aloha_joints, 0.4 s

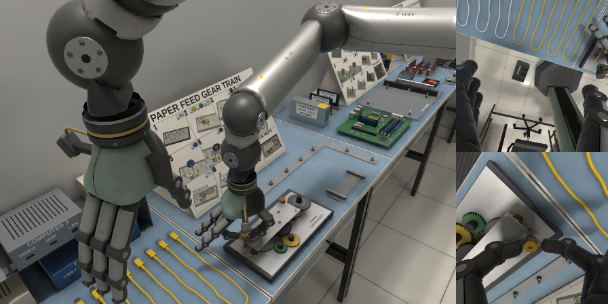R joints 94 -4 -110 83 -70 6 140, 483 80 855, 0 0 -100, 80 59 0, 21, tips 0 -20 129, 23 102 129, 0 18 131, -23 101 131. L joints -18 145 18 113 -56 42 -125, 474 341 1120, 0 0 -100, 0 -100 0, 126, tips 0 76 145, 23 -74 147, 0 -74 147, -23 -74 147. Torso joints 729. Base. Camera 233 533 1426, 44 -71 -55, -87 -49 -5
[-0.319, 2.530, 0.322, 1.976, -0.969, 0.726, -2.176, 1.00, 0.000, 0.076, 0.145, 0.023, -0.074, 0.147, 0.000, -0.074, 0.147, -0.023, -0.074, 0.147, 1.636, -0.065, -1.916, 1.442, -1.230, 0.108, 2.450, 0.16, 0.000, -0.020, 0.129, 0.023, 0.102, 0.129, 0.000, 0.018, 0.131, -0.023, 0.101, 0.131, 0.729, 0.000, 0.000, 0.000]

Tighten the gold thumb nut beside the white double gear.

[-0.321, 2.530, 0.322, 1.977, -0.968, 0.724, -2.174, 1.00, 0.000, 0.076, 0.145, 0.023, -0.074, 0.147, 0.000, -0.074, 0.147, -0.023, -0.074, 0.147, 1.724, -0.104, -2.040, 1.472, -1.101, 0.197, 1.779, 0.16, 0.000, -0.020, 0.129, 0.023, 0.101, 0.131, 0.000, 0.017, 0.131, -0.023, 0.102, 0.130, 0.730, 0.000, 0.000, 0.000]
